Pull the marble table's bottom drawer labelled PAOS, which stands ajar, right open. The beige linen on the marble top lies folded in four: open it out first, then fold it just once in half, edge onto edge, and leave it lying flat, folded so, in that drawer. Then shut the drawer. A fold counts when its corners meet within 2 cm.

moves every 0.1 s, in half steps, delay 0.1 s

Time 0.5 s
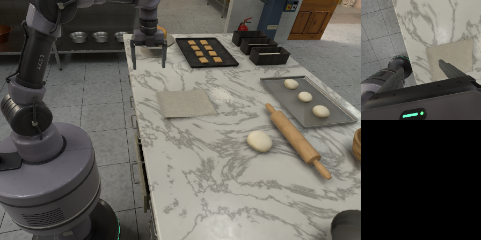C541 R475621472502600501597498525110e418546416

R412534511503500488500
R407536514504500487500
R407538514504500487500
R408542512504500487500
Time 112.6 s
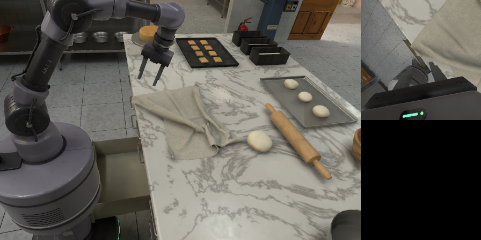C541 R476626454469595499594531485054e429549412

R526430430491548489510
R526432428491548489500
R526430428491548487511
R527430431491550487500
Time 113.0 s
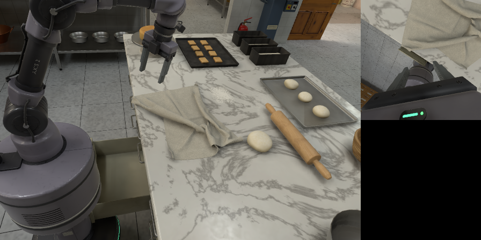C541 R483609437479598504582520446075e424545403

R527430431491550489510
R528430429491548489500
R526430428491548489510
R526432430491548489500
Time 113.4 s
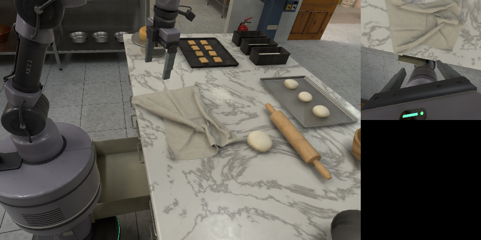C541 R489593421490599505558510419096e421543398

R527438433491544489504
R520454450492534492500
R511470468495522495500
R504486485497510497500
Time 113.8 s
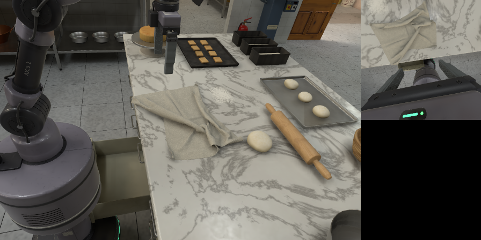C541 R494580408499600501530502405110e423543395

hold
hold
R504516495500490500495
R508536488500478500484
